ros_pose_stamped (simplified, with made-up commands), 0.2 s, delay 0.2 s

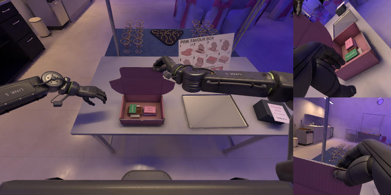R 555 -38 1069, 36 63 -69, 90 -4 43, 0, tips 15 34 104, 18 46 105, 3 43 106, -10 42 102, -22 44 91. L 453 242 935, 3 -17 -98, -17 97 -18, 44, tips 13 -11 104, 17 -68 105, 4 -68 105, -10 -68 102, -23 -70 92. Base. Head 0 53. Camera 127 1 1413, 60 0 -80, 0 -100 0
right_pose: {position: {x: 0.5550, y: -0.0381, z: 1.0694}, orientation: {x: -0.610, y: -0.687, z: -0.387, w: 0.082}}
right_gripper: {position: 0.0000}
right_thumb: {thumb_x: 0.0149, thumb_y: 0.0345, thumb_z: 0.1036}
right_index: {index_x: 0.0180, index_y: 0.0455, index_z: 0.1052}
right_middle: {middle_x: 0.0032, middle_y: 0.0428, middle_z: 0.1057}
right_ring: {ring_x: -0.0102, ring_y: 0.0421, ring_z: 0.1016}
right_little: {little_x: -0.0223, little_y: 0.0439, little_z: 0.0912}
left_pose: {position: {x: 0.4527, y: 0.2422, z: 0.9350}, orientation: {x: -0.084, y: 0.992, z: -0.088, w: 0.009}}
left_gripper: {position: 0.0440}
left_thumb: {thumb_x: 0.0126, thumb_y: -0.0114, thumb_z: 0.1042}
left_index: {index_x: 0.0173, index_y: -0.0679, index_z: 0.1049}
left_middle: {middle_x: 0.0036, middle_y: -0.0680, middle_z: 0.1055}
left_ring: {ring_x: -0.0103, ring_y: -0.0682, ring_z: 0.1021}
left_little: {little_x: -0.0232, little_y: -0.0697, little_z: 0.0922}
base: {forward: 0.0000, left: 0.0000, turn_left: 0.000}
head: {pan: 0.000, tilt: 0.924}

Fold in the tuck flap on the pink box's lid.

right_pose: {position: {x: 0.5263, y: -0.0398, z: 1.0400}, orientation: {x: -0.466, y: -0.771, z: -0.431, w: -0.060}}
right_thumb: {thumb_x: 0.0124, thumb_y: 0.0491, thumb_z: 0.0977}
right_index: {index_x: 0.0167, index_y: 0.0305, index_z: 0.0988}
right_middle: {middle_x: 0.0039, middle_y: 0.0360, middle_z: 0.1016}
right_ring: {ring_x: -0.0103, ring_y: 0.0416, ring_z: 0.1007}
right_little: {little_x: -0.0233, little_y: 0.0439, little_z: 0.0912}
left_pose: {position: {x: 0.4531, y: 0.2419, z: 0.9349}, orientation: {x: -0.084, y: 0.993, z: -0.088, w: 0.009}}
left_thumb: {thumb_x: 0.0126, thumb_y: -0.0112, thumb_z: 0.1042}
left_ring: {ring_x: -0.0102, ring_y: -0.0681, ring_z: 0.1020}
left_little: {little_x: -0.0234, little_y: -0.0691, little_z: 0.0921}
base: {forward: -0.0001, left: 0.0001, turn_left: 0.000}
